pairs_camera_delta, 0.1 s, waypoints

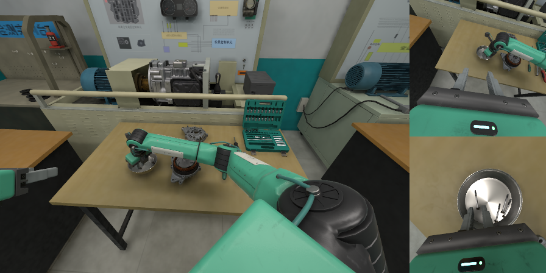R -329 144 795, -27 63 73, 56 -52 65, 19. L -384 84 363, -2 3 100, 100 -1 3, 44. Camera 653, 0 -79 -62

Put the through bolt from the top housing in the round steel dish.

R: position x=+7 y=-6 z=+7 rotation rx=-2.7 ry=+5.0 rz=+0.2 grip=-4 | L: position x=+1 y=+1 z=+0
